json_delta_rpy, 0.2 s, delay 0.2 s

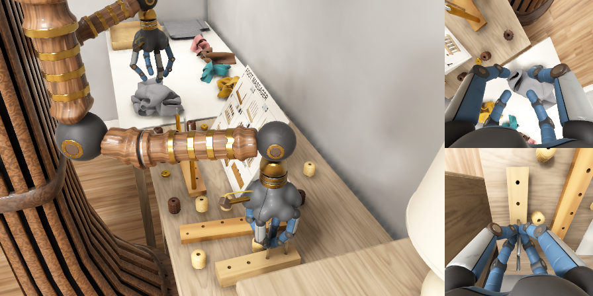R 459 -403 107, 0 0 -100, 71 70 0, 2, tips 0 -11 178, 10 0 179, 0 11 179, -12 0 179. L 307 406 214, 0 0 -100, -98 -21 0, 59, tips 0 39 179, 39 0 179, 0 -39 179, -39 0 179. Base. Camera 176 -1028 836, 22 80 -56, 96 -27 -2

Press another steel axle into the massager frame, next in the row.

{"right": {"position": {"x": -1.6, "y": 9.9, "z": 23.5}, "grip": 0.00}}
